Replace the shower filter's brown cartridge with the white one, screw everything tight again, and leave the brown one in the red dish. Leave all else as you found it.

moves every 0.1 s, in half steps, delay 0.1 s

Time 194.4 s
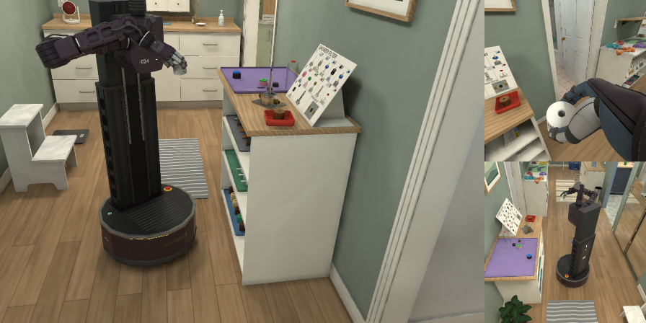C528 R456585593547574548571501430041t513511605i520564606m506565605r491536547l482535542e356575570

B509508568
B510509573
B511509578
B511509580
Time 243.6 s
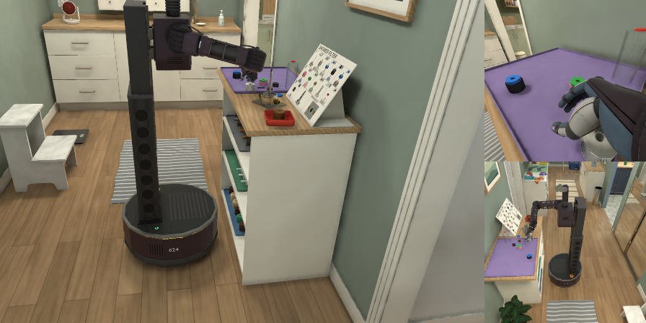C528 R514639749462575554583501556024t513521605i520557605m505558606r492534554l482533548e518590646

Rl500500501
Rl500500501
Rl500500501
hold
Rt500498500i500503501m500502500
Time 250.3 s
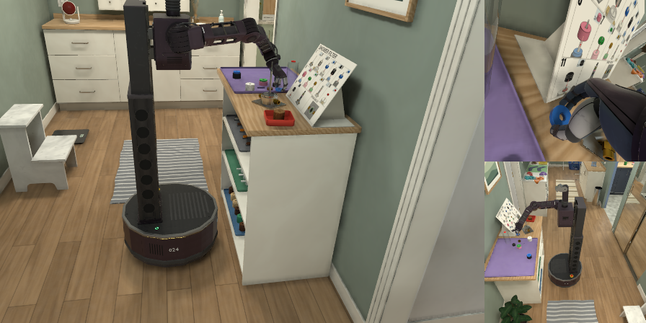C528 R557642723501600500562499422033t513516604i520561605m505562606r492534548l482534543e511568688

R498500501t500513497
Rt500516497r499501499
R486494503499496498500t500519496i499492499m500489497
R465486511499486498500t501521495i499491498m500488496
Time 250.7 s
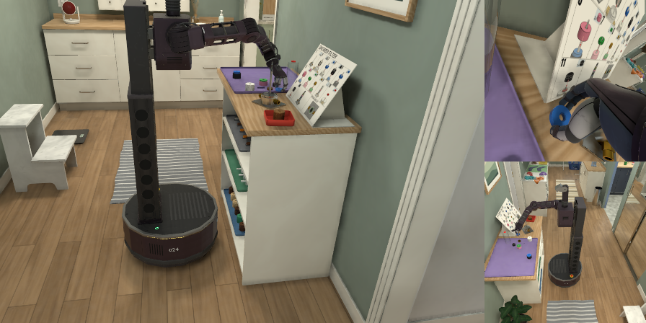C528 R556642723501600500563499422033t513516604i520560605m505562605r491535547l482535543e511567688

R448480513500468500500r500501500e508466473
R441478517500448500500t501520495i499492498m500489496e515472457
R441478517500434500500t501519496m500489497e519480444
R442480519500428500500e512472452
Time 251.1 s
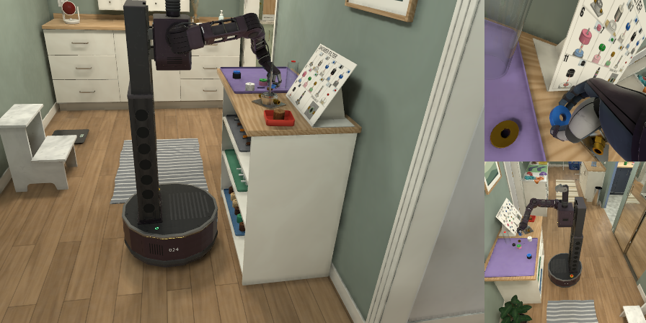C528 R546638727502600500584498446033t512516604i520560605m505562605r491536547l482535543e514561681

R444482520500426500500e505464463
R446482519500426500500t501517496i499494499m500490497e500460468
R448484518499428503500t501516497m500491497e505476460
R448486513499428503500i499495499e509488454
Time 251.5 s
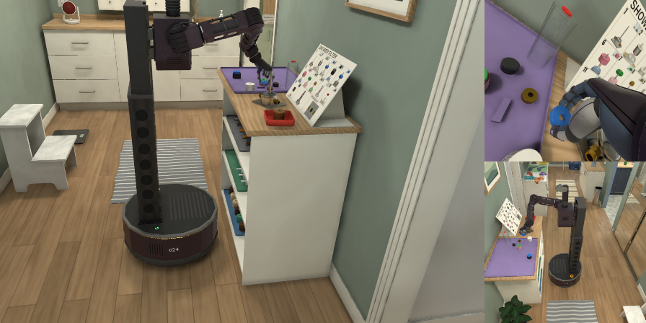C528 R536635731502600501600498495033t512515604i520560605m505562605r492536547l482535543e515555673

R445488512501428502500t501515497e511502450
R440488515500428500500e515518448
R441492517500438500500t501516497e513526461
R448502518500460500500
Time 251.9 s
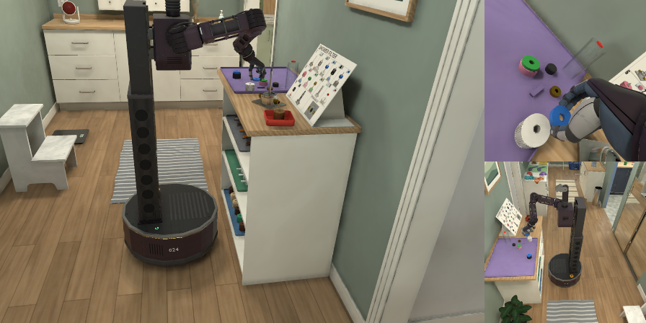C528 R525633734501600501591498542033t513515604i520560605m505562605r492536547l482535543e517557664

R461508513501480502500t501517496i499494498
R480506509501492502500
Rt501518496
Rt502521495i499492498m500488496
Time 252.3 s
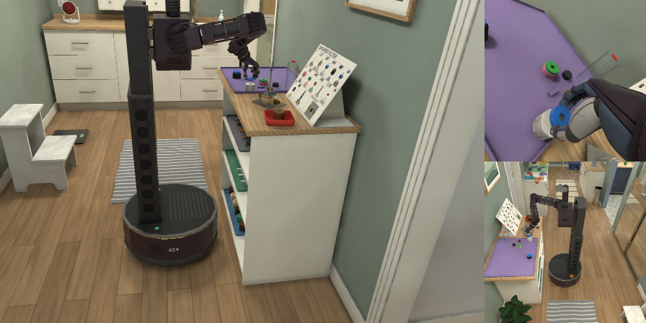C528 R520634736500600502586499550033t513516604i519561605m505562605r492536547l482535543e517559665

Rt502522494i499491498
R498502501t502523494i499490498
R497514499m499487496
R496526497499500498500
R498526497i499491498
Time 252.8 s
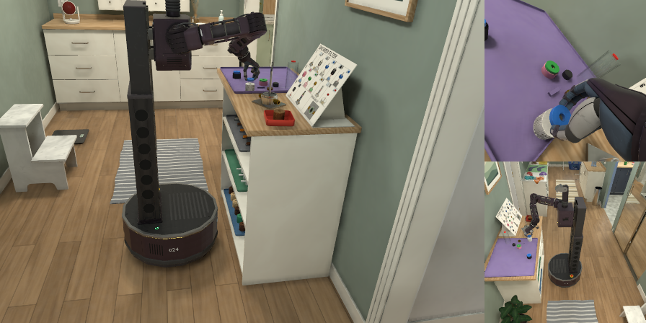C528 R520636736500600502587499550032t513516604i520560605m505562605r492536547l482535543e518561665

R497516499t501516496i499493499m500491497
R498508501500498500500t500506499i500498500m500497499
R498502501500496500500t500499500i500501500m500501500
R498500501t500497500i500503500m500503500
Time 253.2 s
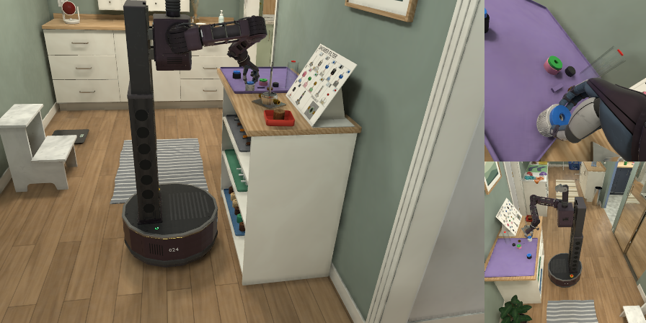C528 R520639735501600501586499551034t513515604i520561605m505562605r492536547l482535543e518562665

Rt500495500i500505500m500505500
Rt500484500i500518500m501518500r500500501l500498502
Rt500484500m501521499r500498505l501498503
Rt500489500m501514500r500499504l500498505
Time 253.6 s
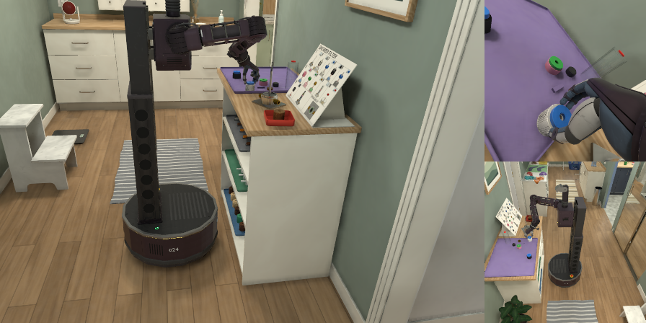C528 R520639735501600501586499552054t513505605i520572606m505573606r492536548l482534544e518562665

Ri500504500m500504500l500500503
R500502500509500504500m500498500r500498503l500500501
R501506497523500512500t500501500r500498503l501500501e512548440
R502510492536500523500t500503500i500498500m500499500r500499503l501500503
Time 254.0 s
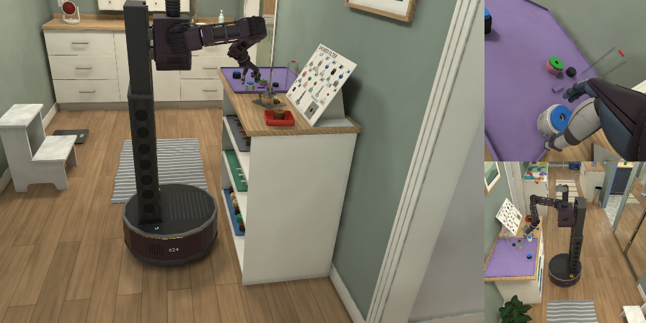C528 R520639736499600505586498552070t513498604i520580605m505581605r492534553l482533547e519566660

R505514488547502531500t500501500i500499500m500499500l501499502
R504514491554502534500l500500502
R502514492556502535500i500501500r500501501
R502514492552502531500m500499500
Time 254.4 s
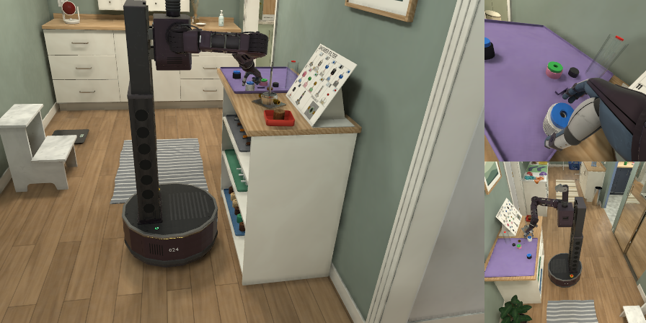C528 R520641735478590537586500551067t513500605i520579605m505580605r492533555l482533550e518582640

R503516494539502524500
R501514497525502516500
hold
hold
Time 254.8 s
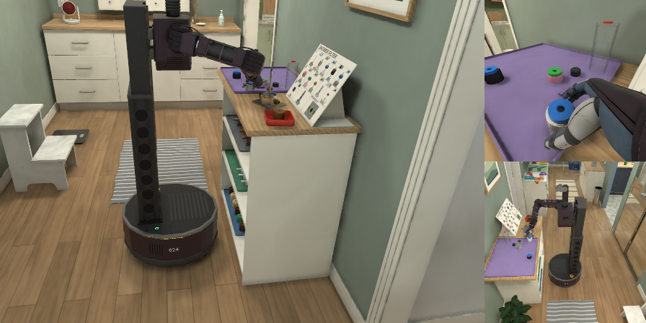C528 R520644735466575557587501550067t513499604i520579605m505579605r492534556l482533550e515592632

hold
R498500501
Rt500506500i500494500m500494500
Rt500512500i500488500m500488500
Rt500512500m500488500
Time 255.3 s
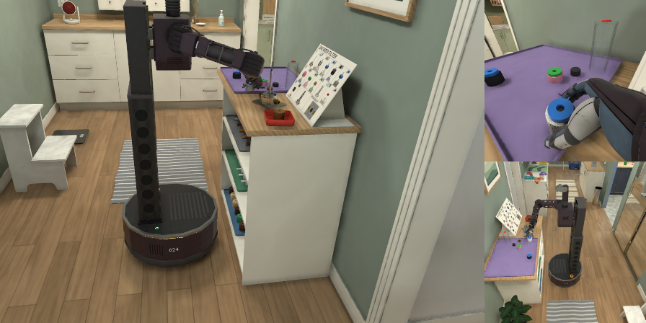C528 R520644735466575557587501550057t513504605i520574605m505574605r492534556l482533550e515592632

Rt500511500i500489500m500488500
Rt500501500i500499500m500499500
Rt500508499i500497499m500497499r500500498l500500499
Rt501518497i499494499m500493498l500500498
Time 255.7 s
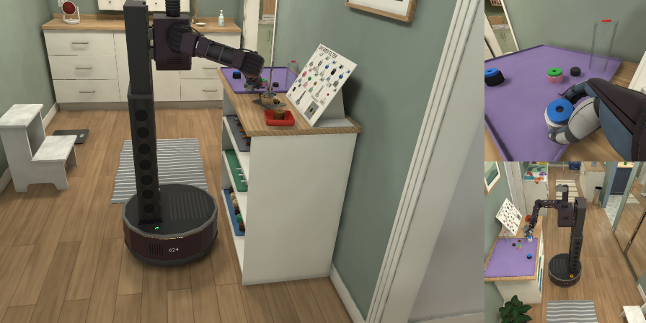C528 R520644735466575557587501550045t513510605i520567605m505568605r492534555l482533550e515592632

Rt501523496i499490499m500490498r500500497l501500498
Rt501521496l501500498
Rt501522495i499487498m499487497r500500498l501501498
R498498501r500500498
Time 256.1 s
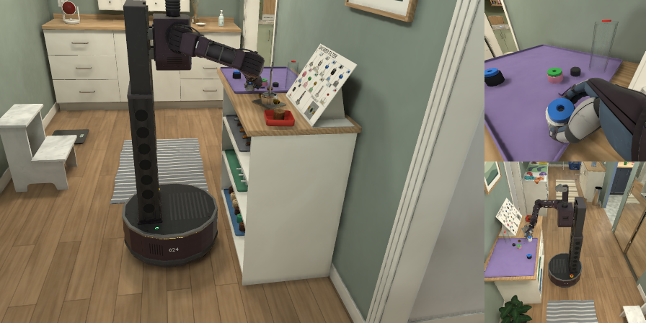C528 R520644735466575557587501550042t513513604i520567605m505567605r492534553l483533548e515592632

R498490501t502522495r500500498l500500498
R498482501r500500498l500500498e504480500
R499476503e505474497
R497474504r500500498l500500498e504476500
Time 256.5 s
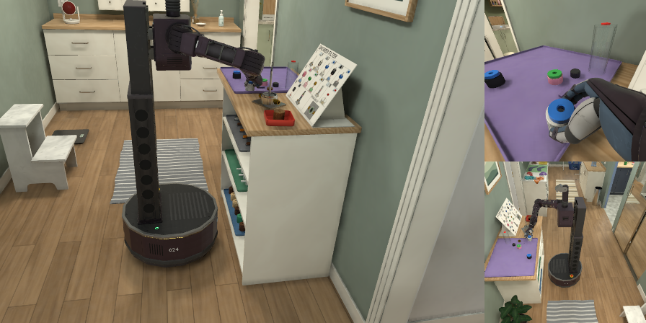C528 R520641735466575557587501550041t513512604i520566605m505566605r492534550l482534545e516589632

R497480504
hold
R498498501t501523495r500501498l500501499
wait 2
R498488501
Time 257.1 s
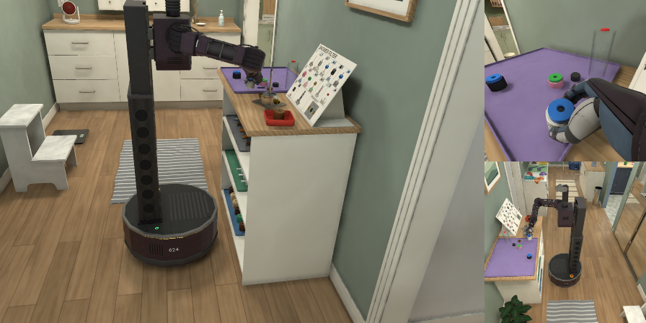C528 R520639735466575557587501550041t513512604i520566605m505566605r492535548l482534543e516587632

R500472500
R502450495r499501499l500501499
R506432485500502500500
R511412471499508498500
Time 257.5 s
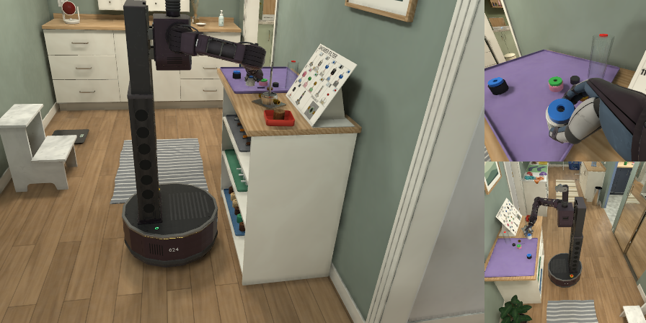C528 R521632734467575557587501549041t513512604i520566605m505566605r492535547l482535543e516580630

R519400455499512498500e483410457
R526400440499514498500
R533402429497516499500
R537412422497516499500
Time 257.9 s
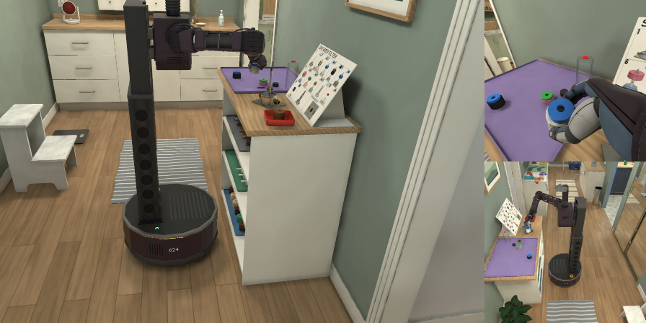C528 R526613724472575560591500542041t513512604i520566605m505566605r491536547l482535542e511563619

R540418420497516499500
R542424415497516499500
R542432412497516499500
R542448415497514499500
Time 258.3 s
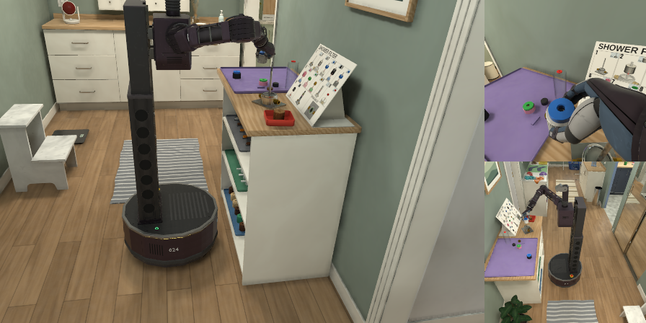C528 R535597707480576561595500531041t513512604i520566605m505566605r491536547l482535542e499554606

R539464423e456500454
R529488445500504500500e471508468
R516508468e484514479
R507512487e494512490
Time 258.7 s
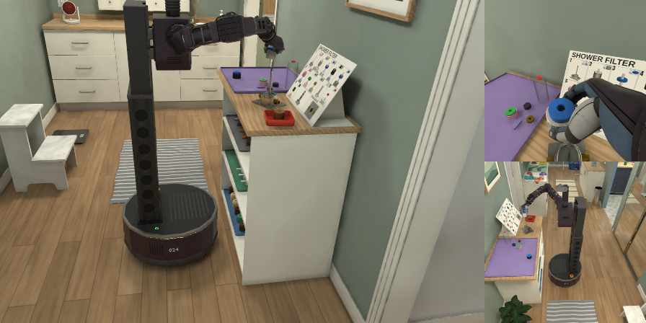C528 R542591693483577562597500526041t513512604i520566605m505566605r491536547l482535542e493555599

R501506497e498506497
Re497496499
hold
hold
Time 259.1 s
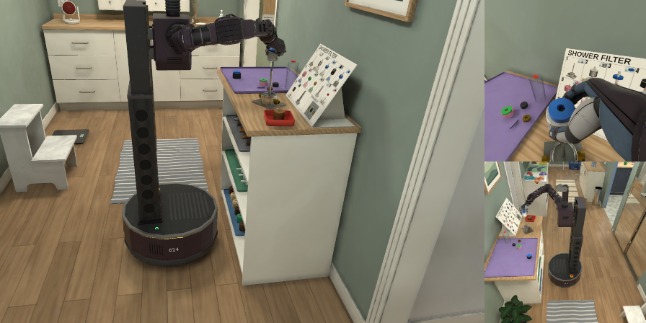C528 R542592691483577562597500525041t513512604i520566605m505566605r491536547l482535542e493555599

hold
R498506501499500498500
R497512502
R497520502501500497500
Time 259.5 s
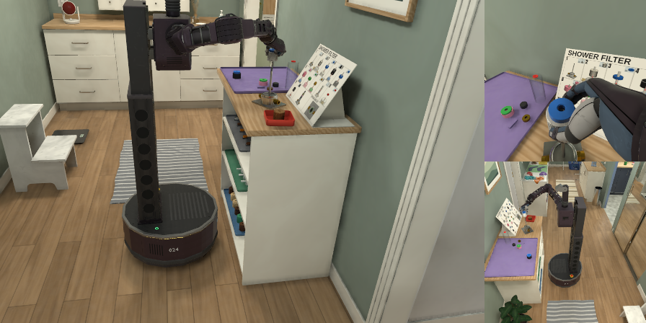C528 R542594691484577562597500525041t513512604i520566605m505566605r491536547l482535542e493555599

R498524501
R500526500
R500530500
R498536501
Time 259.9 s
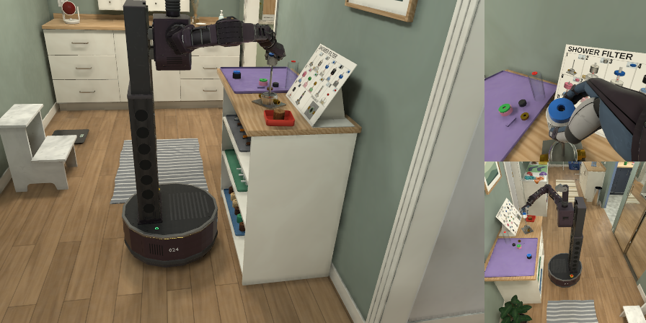C528 R543600691485577562597499525041t513512604i520566605m505566605r491536547l482535542e493558598

R498544501
R498562501
R497578502
R497588502
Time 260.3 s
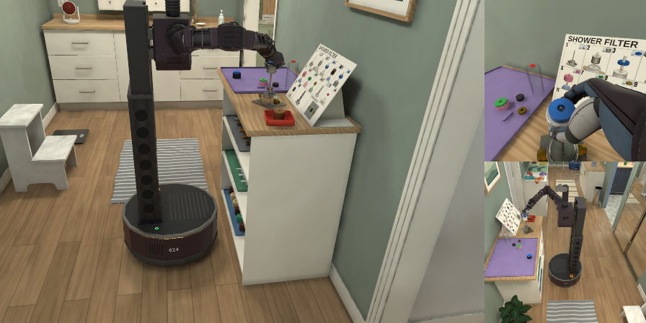C528 R542611691485577562597499525041t513512604i520566605m505566605r491536547l482535542e495563599

R497590504
R497584504
R497574502
R497556502
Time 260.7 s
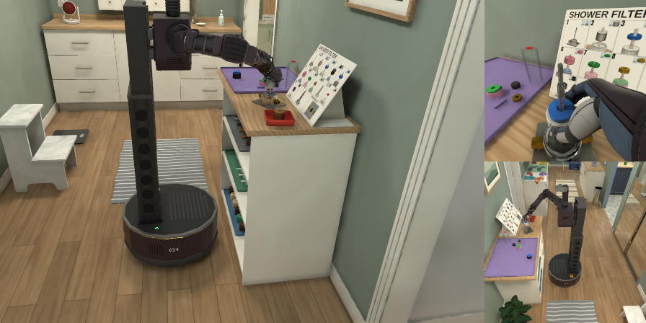C528 R542628691484577562597499526041t513512604i520566605m505566605r491536547l482535542e498574600

R498540501
R498526501
R498518501
hold
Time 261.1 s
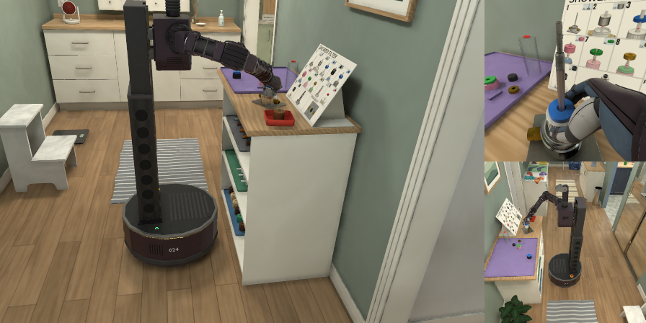C528 R542635691484577562597499526041t513512604i520566605m505566605r491536547l482535542e498578600

hold
Rt499523495m501488497r500501500
hold
hold
R498502501500498500500t500512499i499494500m500494499e505488504
